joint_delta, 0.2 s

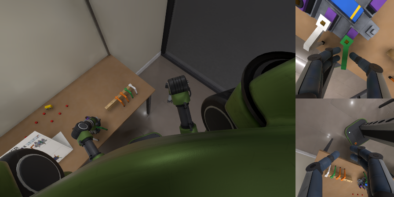R joints 0 -23 144 -16 -91 -158, 316 -247 319, -13 2 -99, -88 45 12, 25, tips 0 -22 146, 12 21 147, -12 21 147. L joints 25 -21 101 32 -61 116, 339 294 80, -6 4 -100, 88 -47 -7, 22, tips 0 20 146, 12 -18 147, -12 -19 147. Torso joints 845. Base. Camera 85 -18 1006, 36 -12 -93, -32 -95 0

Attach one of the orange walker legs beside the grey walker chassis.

R500500500500500500501t500500499i500500500m500500500 L501499504499497501501t500500500i500499500m500499500 B500500500
